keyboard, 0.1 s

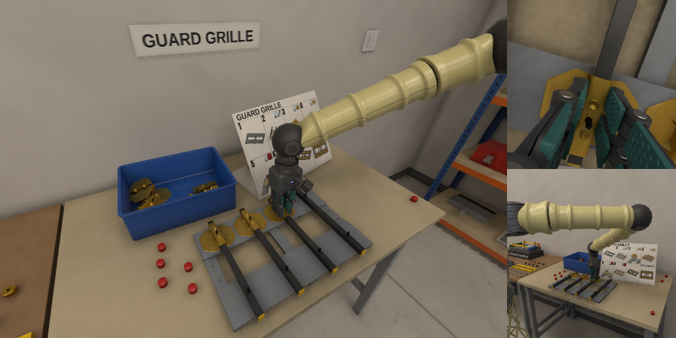R 94 510 510, 1 100 0, -87 0 -49, 20. Base. Camera 555, 1 58 81, 100 -1 0

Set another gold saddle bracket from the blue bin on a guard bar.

> z16
